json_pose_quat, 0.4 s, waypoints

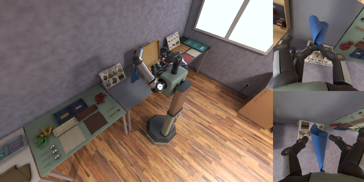R 464 -40 262, 64 51 -58, -62 78 0, 58, tips 0 -39 145, 23 102 129, 0 37 146, -23 103 129. L 616 86 488, 13 4 -99, -25 97 0, 0, tips 0 8 143, 23 -77 145, 0 -4 144, -23 -77 145. Base. Camera -470 998 1618, 49 -42 -76, -66 -75 -1
{"right": {"position": [0.464, -0.040, 0.262], "rotation": [0.434, -0.294, 0.838, 0.152], "gripper": 0.058, "thumb": [0.000, -0.039, 0.145], "index": [0.023, 0.102, 0.129], "middle": [0.000, 0.037, 0.146], "ring": [-0.023, 0.103, 0.129]}, "left": {"position": [0.616, 0.086, 0.488], "rotation": [0.069, -0.124, 0.990, 0.009], "gripper": 0.000, "thumb": [0.000, 0.008, 0.143], "index": [0.023, -0.077, 0.145], "middle": [0.000, -0.004, 0.144], "ring": [-0.023, -0.077, 0.145]}, "base": [0.000, 0.000, 0.000]}

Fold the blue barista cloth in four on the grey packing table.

{"right": {"position": [0.463, -0.040, 0.262], "rotation": [0.435, -0.294, 0.837, 0.152], "ring": [-0.023, 0.102, 0.129]}, "left": {"rotation": [0.070, -0.122, 0.990, 0.009], "thumb": [0.000, -0.007, 0.134], "middle": [0.000, 0.019, 0.130], "ring": [-0.023, -0.078, 0.145]}}
